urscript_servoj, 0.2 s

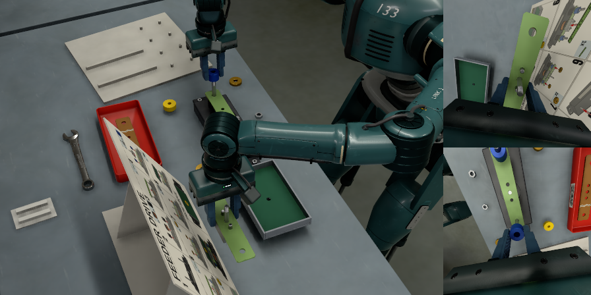R joints 103 54 -103 119 -84 84 -22, 391 -210 134, -1 0 -100, 100 -8 -1, 27. L joints 98 32 -98 67 -82 89 -60, 579 222 157, 0 -1 -100, 100 -8 0, 36. Torso joints 405. Base. Camera 933 973 1128, -31 -65 -69, -90 44 -2
servoj([1.8053, 0.9475, -1.8046, 2.0812, -1.4629, 1.4695, -0.3754]) # right
rq_move(193) # right
servoj([1.7131, 0.5642, -1.7087, 1.1759, -1.4269, 1.5554, -1.0443]) # left
rq_move(172) # left
set_torso([0.405])
set_base([0.000, 0.000, 0.0000])

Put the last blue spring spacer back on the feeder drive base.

servoj([1.7655, 0.9490, -1.8235, 2.0845, -1.5084, 1.4355, -0.3701]) # right
rq_move(253) # right
servoj([1.7160, 0.5639, -1.7086, 1.1776, -1.4277, 1.5582, -1.0422]) # left
rq_move(195) # left
